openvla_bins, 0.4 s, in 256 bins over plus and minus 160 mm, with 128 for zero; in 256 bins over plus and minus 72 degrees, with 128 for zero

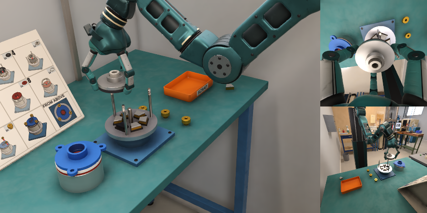R -114 -60 988, 5 86 51, 98 -15 15, 83, tips 0 -48 152, 46 27 152, -41 24 152. Base. Camera 1494, -6 -86 -51

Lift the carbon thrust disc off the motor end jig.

72 159 106 127 118 122 118 128 128 128 128 128 128 128 128 128 128 128 128
